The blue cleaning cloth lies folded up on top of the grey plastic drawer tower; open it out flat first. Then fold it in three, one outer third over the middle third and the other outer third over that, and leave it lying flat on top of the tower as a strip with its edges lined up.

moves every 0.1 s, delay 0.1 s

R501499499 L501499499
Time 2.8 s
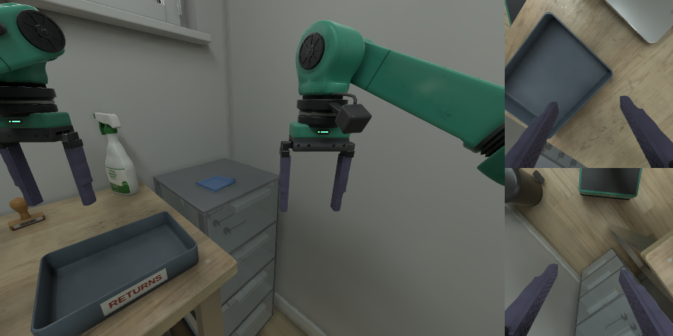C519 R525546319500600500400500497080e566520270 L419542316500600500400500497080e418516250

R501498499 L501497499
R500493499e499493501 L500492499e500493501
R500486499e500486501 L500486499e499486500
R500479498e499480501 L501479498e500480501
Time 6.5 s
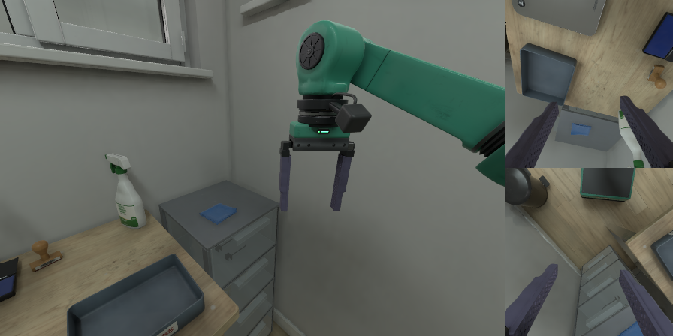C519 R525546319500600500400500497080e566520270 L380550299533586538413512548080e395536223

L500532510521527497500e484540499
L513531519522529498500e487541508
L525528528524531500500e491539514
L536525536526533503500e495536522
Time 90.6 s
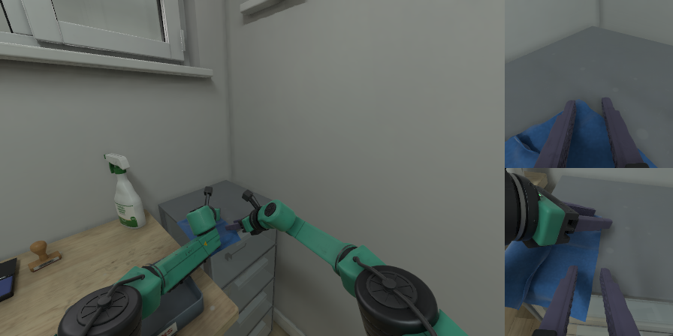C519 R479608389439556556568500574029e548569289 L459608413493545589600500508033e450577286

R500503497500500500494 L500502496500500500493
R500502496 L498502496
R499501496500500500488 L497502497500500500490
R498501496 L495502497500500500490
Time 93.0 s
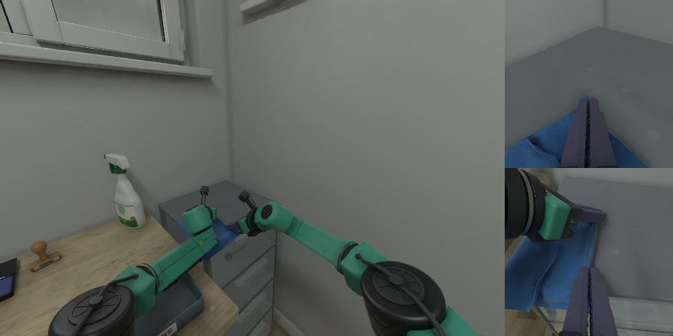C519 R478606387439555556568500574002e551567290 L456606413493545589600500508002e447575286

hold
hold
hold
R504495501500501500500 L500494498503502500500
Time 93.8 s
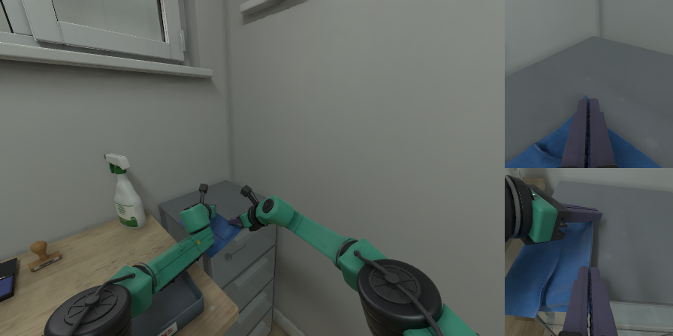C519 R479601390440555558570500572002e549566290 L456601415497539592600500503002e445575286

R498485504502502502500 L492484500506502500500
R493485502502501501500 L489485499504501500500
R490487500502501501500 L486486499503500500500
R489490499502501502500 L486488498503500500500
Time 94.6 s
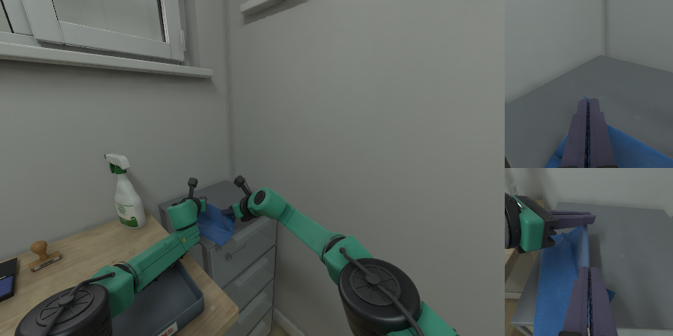C519 R473594392439550562571500570002e543565289 L449594416498531595600500502002e439574285

hold
hold
R499500494500497499500 L494499492496494500500
R497501491499494499500 L489500486492489500500
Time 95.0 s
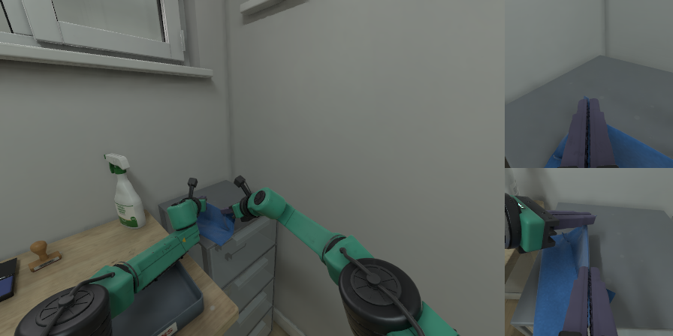C519 R473594392438550561570500571002e542566289 L448594415495533594600500505002e438574285

R495503488499493499500 L486502481490487499500e491487501
R493504486499494498500 L484504480489486498500
R493507486499494498500 L484506480489486498500
R492509485498493498500 L485509480489487498500
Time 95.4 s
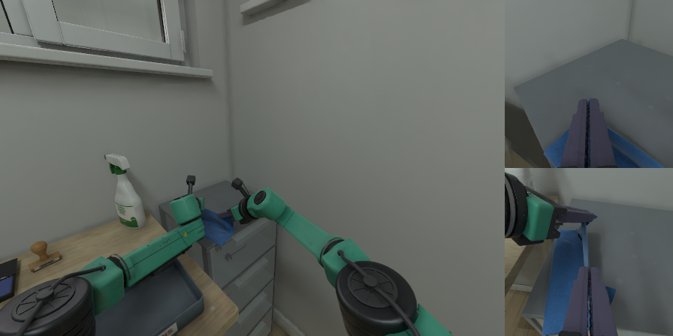C519 R470597388434552554563500578002e541567289 L442596408479547586597500524002e434569285

R492511485498493498500 L486511482489487498500
R493511486499494499500 L488511484491487497500
R496507490 L493506489494492498500
R500501494500498500500 L497502494498497500500
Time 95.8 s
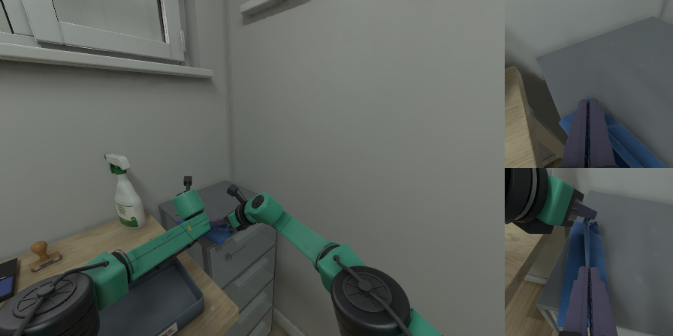C519 R466601383431554548557500582002e540569289 L438601402469558575592500539002e436568285

hold
hold
R498501494500499499500 L495500495500497500500
R496504490500498500500 L492502491500494500500
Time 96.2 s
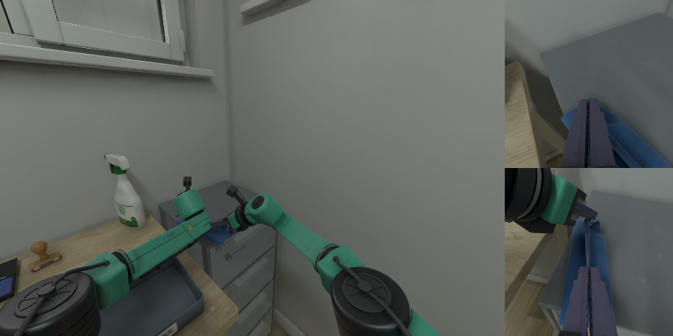C519 R466601383430555546555500583002e540569289 L437601401467558574591500541002e435569285

R495507489500497500500 L491506490500493500500
R496509490500497500500 L493509490500494500500
R497510491 L494510492500496501500
R499508493500499500515 L496510494500498501514
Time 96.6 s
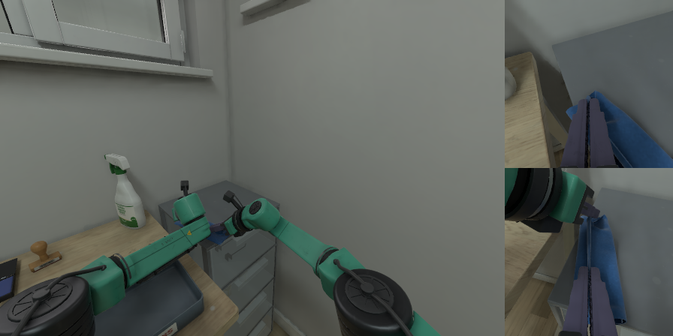C519 R463605380429554544552500585002e542570289 L434605398461558572588500548002e433570285

R500504495500499500509 L498505496500499500509
R501501496 L499501497500500500500
L501500498500501500493
hold
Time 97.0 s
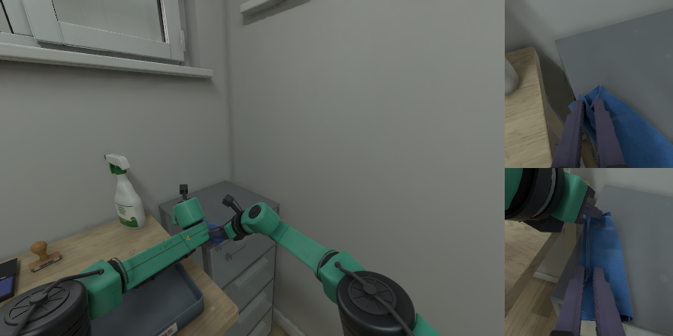C519 R463607379428554543552500586011e542571289 L433606398461558571588500548007e432571284

L501499498500500500504
R500499497500500500511 L500499497500500500515
R498499493 L498499494
R495500488500500500519 L494500489500500500509
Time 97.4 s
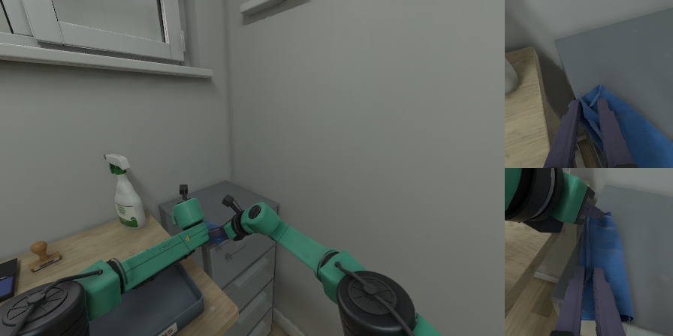C519 R462607378428555543551500586022e543571289 L433606397461558571588500548022e431571284

R493499487 L492500486
R493498487500500500504 L492499486500500500503
R495496488 L494497489
R497493491500500500506 L497493493500500500506
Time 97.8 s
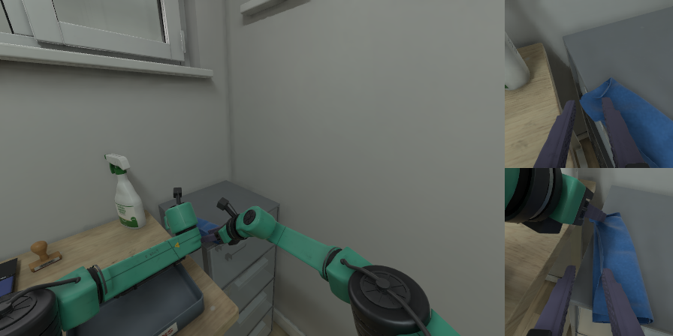C519 R459607373428555543552500586034e548568290 L430606392461558572588500548033e424571281

R500483496e501488501 L500483497
R504476500500500500514e500486500 L503475501500500500514
R514476507500500499500e499491500 L509477510501501500500
R523483513499500499514e497498501 L516483519501503501514
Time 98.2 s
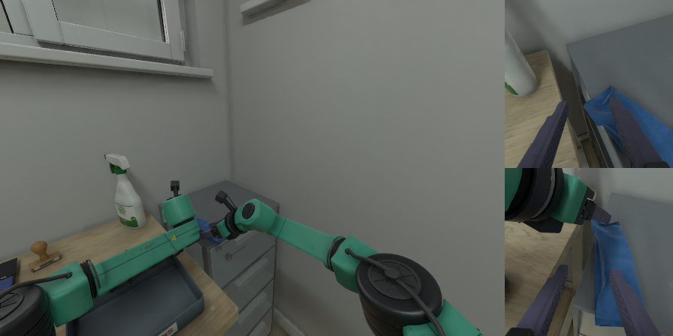C519 R461599374429555544552499585054e549563290 L431598394462558572588500547053e425568282

R528487516499500499500 L520488523501505501500
R527488515 L520489522502505501500
R517491507 L512492513
hold
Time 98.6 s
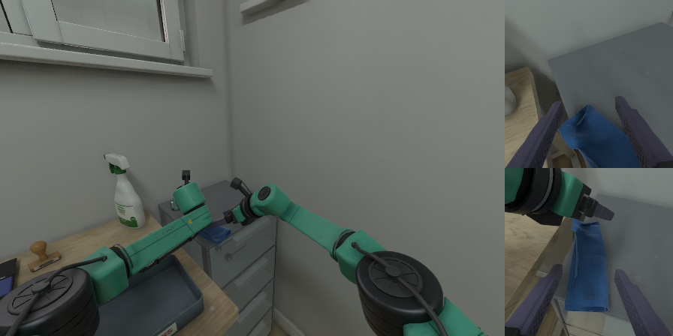C519 R471594380429556543552500586068e548562290 L437594402465556575591500542067e437566286

R500498498
hold
hold
hold
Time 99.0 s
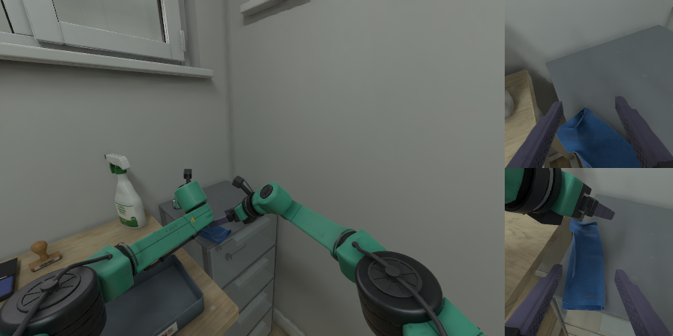C519 R471594381429556543552500585068e548563290 L438594403465556575591500542067e438566286

hold
L501499498
hold
L501499499
hold
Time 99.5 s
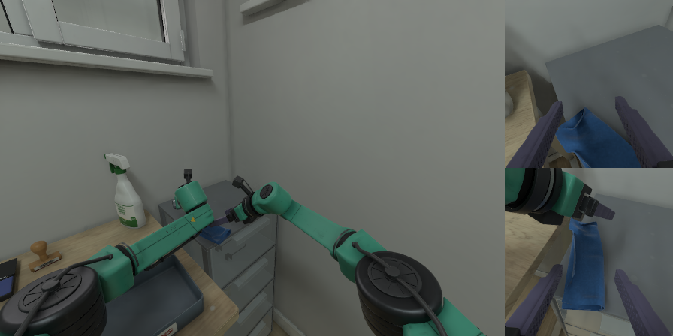C519 R471594381429556543552500585068e548563290 L438594403465556575591500542067e438566286

hold
hold
R500503497499500499492 L507502493498507500490
R500506497499501498484 L515505488496514500480
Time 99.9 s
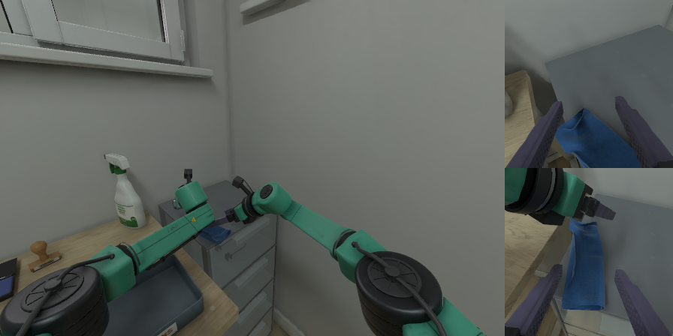C519 R471594381429556543552500585068e547563290 L438594403466556575591500541067e436566285

R499508497 L517506485495516499500
R500508497499501499492 L518506485495517499490
R500508497499501499500 L519506486495517499500
R500508497499501498493 L519507486495517500490e485496493
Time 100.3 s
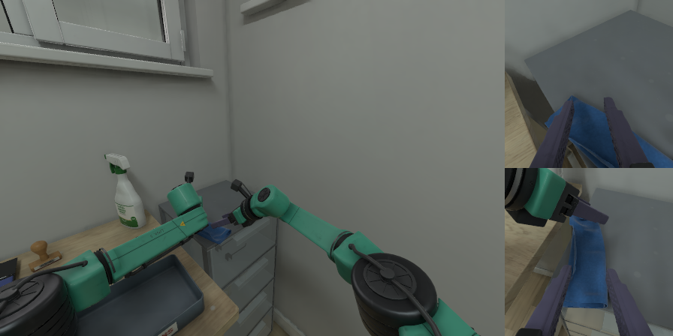C519 R470598380431559543553500585044e546564290 L446597397485561577598502518037e425567282

R500509497499501498500 L519507486495517499500e487496493
R500508497499502499492 L518506485495516499490
R499508497 L518506485495516499500
R500508498500501499500 L518507486495516499500
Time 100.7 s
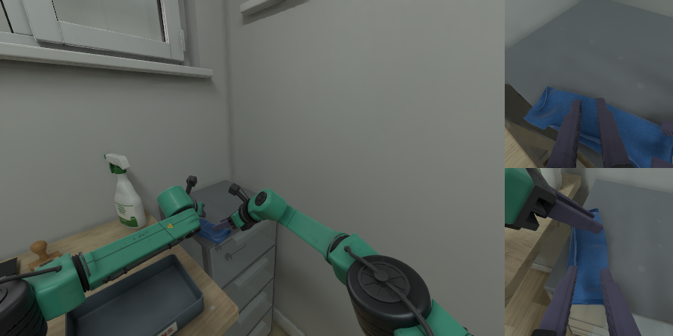C519 R470601380433561544555500584029e546565290 L454600392504567574600501494017e420565279

R500511498 L515511488497513500500
R501513498 L510514491499509500500
R501511498 L506514493
R501507498 L501511493
